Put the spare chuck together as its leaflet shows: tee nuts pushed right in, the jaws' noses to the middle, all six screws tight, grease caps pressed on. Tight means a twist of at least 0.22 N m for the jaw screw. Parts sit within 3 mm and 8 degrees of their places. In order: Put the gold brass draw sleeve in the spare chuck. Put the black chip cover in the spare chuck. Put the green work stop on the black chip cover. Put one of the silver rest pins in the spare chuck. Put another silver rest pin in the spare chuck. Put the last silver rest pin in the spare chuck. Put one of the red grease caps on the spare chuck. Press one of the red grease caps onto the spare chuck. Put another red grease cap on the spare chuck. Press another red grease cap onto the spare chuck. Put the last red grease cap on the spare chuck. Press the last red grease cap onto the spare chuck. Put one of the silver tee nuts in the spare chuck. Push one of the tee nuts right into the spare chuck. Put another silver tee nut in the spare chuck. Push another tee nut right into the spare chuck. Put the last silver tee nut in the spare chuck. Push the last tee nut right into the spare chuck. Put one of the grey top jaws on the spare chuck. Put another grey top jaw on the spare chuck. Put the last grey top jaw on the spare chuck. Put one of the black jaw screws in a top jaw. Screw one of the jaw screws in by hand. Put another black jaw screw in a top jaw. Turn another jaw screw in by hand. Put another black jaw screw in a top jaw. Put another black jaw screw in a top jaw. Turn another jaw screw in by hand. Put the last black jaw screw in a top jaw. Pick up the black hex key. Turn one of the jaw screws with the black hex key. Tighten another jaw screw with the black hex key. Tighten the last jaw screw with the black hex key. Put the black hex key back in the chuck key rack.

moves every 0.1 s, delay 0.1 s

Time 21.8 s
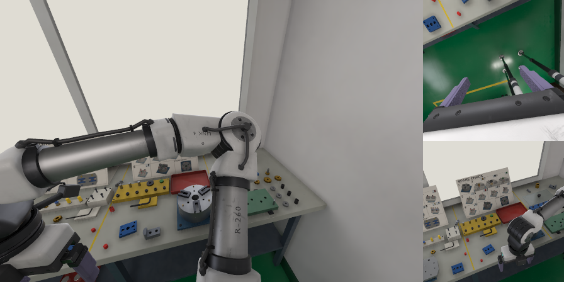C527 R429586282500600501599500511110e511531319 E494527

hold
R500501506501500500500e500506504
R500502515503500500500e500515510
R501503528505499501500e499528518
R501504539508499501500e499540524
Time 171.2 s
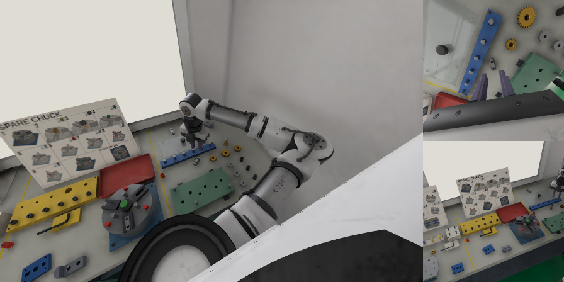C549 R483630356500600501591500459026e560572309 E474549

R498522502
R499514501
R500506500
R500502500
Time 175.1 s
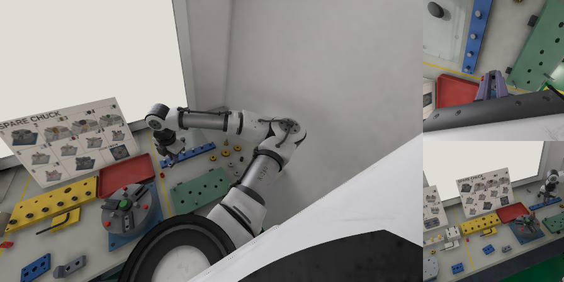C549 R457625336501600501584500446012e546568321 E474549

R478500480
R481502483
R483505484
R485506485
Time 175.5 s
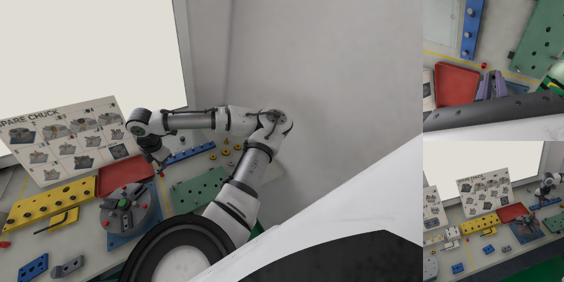C549 R449625328500600501583500445012e539567326 E474549

R486507485
R486507486
R487507487500501500500e485499509
R490505490
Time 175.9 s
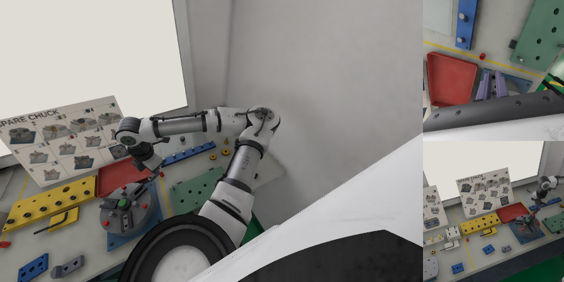C549 R443629322500600501583500445012e533569329 E474549

R494503493
R497502496
hold
hold
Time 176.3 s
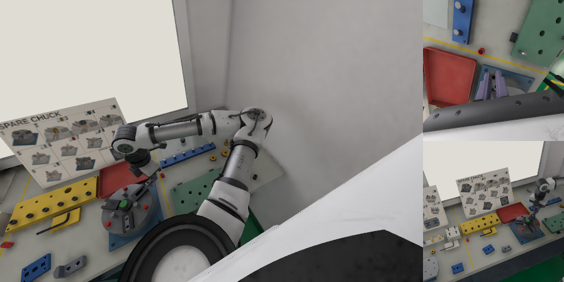C549 R441631320500600501583500444012e531570331 E474549

hold
R500500499
R500500498
R499500497
R499500497
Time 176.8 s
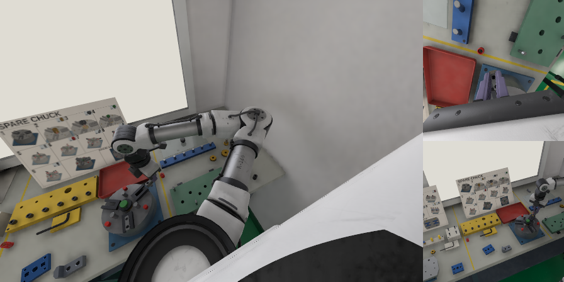C549 R441631319500600501583500444012e530570331 E474549

R498500497
R498500497
R498500497
R498499497
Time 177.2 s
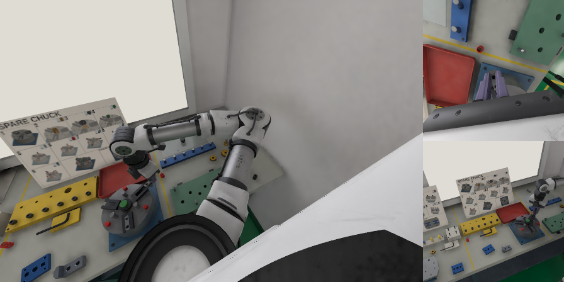C549 R440631318500600501583500444012e529570331 E474549

hold
hold
hold
R499499498
R497499496
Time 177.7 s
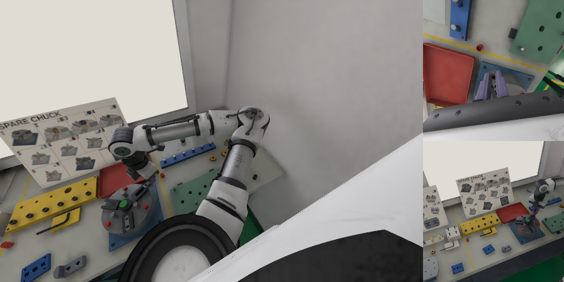C549 R440631318500600501583500444012e529570331 E474549

R496499494
R497499494
R497499495
R496500495
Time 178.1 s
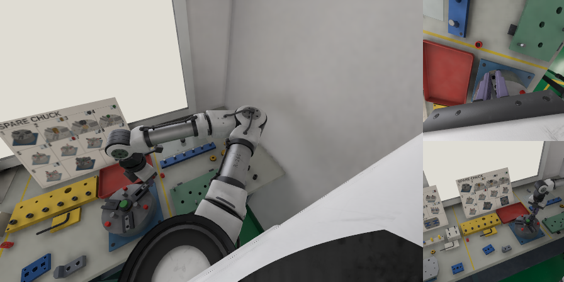C549 R439631315500600501583500444012e527570332 E474549

R496500495
R497500496
hold
R500499499
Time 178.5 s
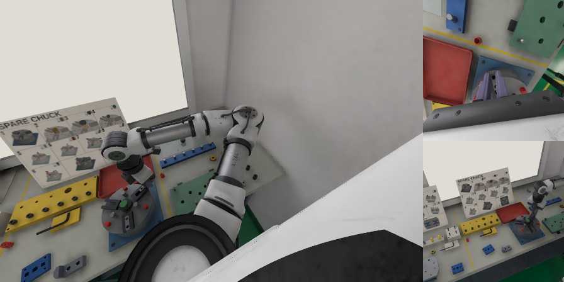C549 R437631314500600501583500444012e525570333 E474549

hold
hold
hold
hold
R500500500500500500519
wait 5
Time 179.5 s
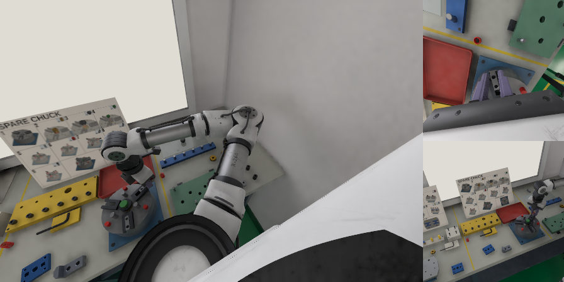C549 R437631314500600501583500444031e525570333 E474549

R502500503
R505500508
R507500511
R507500510
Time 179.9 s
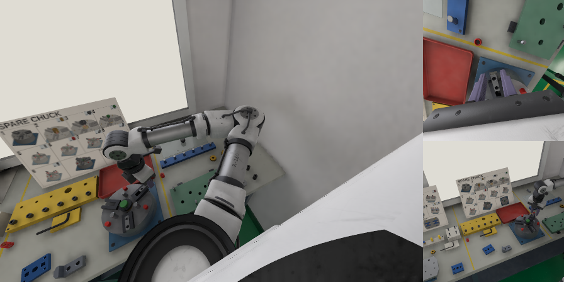C549 R439631316500600501583500444031e528570332 E474549

R508501505
R509502498
R510502494
R509501493
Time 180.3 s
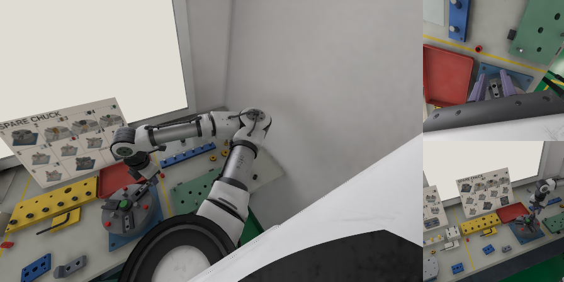C549 R442632317500600501583500444031e532571330 E474549

R506500494
R501500494
R498500495e496496502
R496500495
